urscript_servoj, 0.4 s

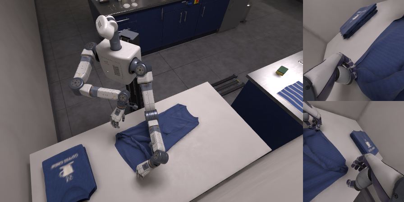R joints 84 -18 -95 91 50 -102 112, 402 213 142, 0 0 -100, 100 -9 0, 42, tips 15 18 125, 21 76 126, 4 76 125, -13 76 122, -28 78 109. L joints 35 26 29 62 44 -92 -71, 587 489 29, 7 -6 -100, -77 64 -9, 0, tips 16 -43 122, 21 -57 124, 4 -57 124, -13 -55 122, -28 -56 109. Torso joints 691. Base. Camera 790 669 1183, -52 -27 -81, -47 88 0
servoj([1.4616, -0.3165, -1.6571, 1.5894, 0.8721, -1.7835, 1.9506]) # right
rq_move(143) # right
set_thumb([0.015, 0.018, 0.125]) # right
set_index([0.021, 0.076, 0.126]) # right
set_middle([0.004, 0.076, 0.125]) # right
set_ring([-0.013, 0.076, 0.122]) # right
set_little([-0.028, 0.078, 0.109]) # right
servoj([0.6055, 0.4620, 0.5048, 1.0774, 0.7612, -1.6132, -1.2409]) # left
rq_move(255) # left
set_thumb([0.016, -0.043, 0.122]) # left
set_index([0.021, -0.057, 0.124]) # left
set_middle([0.004, -0.057, 0.124]) # left
set_ring([-0.013, -0.055, 0.122]) # left
set_little([-0.028, -0.056, 0.109]) # left
set_torso([0.691])
set_base([0.000, 0.000, 0.0000])

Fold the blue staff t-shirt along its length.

servoj([1.4609, -0.3162, -1.6580, 1.5896, 0.8715, -1.7828, 1.9510]) # right
set_index([0.021, 0.075, 0.126]) # right
servoj([0.6584, 0.4742, 0.4929, 1.1068, 0.7481, -1.6575, -1.1817]) # left
set_thumb([0.017, -0.049, 0.120]) # left
set_index([0.020, -0.053, 0.123]) # left
set_middle([0.005, -0.056, 0.124]) # left
set_little([-0.027, -0.056, 0.109]) # left
set_base([0.000, 0.000, 0.0001])
